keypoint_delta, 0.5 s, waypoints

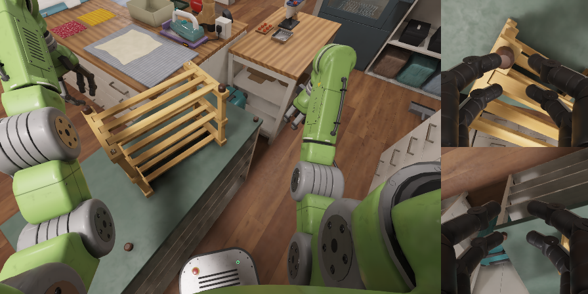R 278 545 470, -2 100 10, -82 4 -57, 25, tips 19 -21 146, 18 21 147, -18 21 146, -18 -21 146. L -422 411 455, -1 100 1, 35 -1 94, 25, tips 19 21 147, 18 -21 146, -18 -21 147, -18 21 147. Base. Camera 801, 0 84 55, 100 0 0

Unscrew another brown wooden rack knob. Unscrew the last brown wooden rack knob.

R350399558494503477488496510t500500500i500500500m500500500r500500500 L489511494507501500499501493t500500500i500500500m500500500r500499500 B500500500
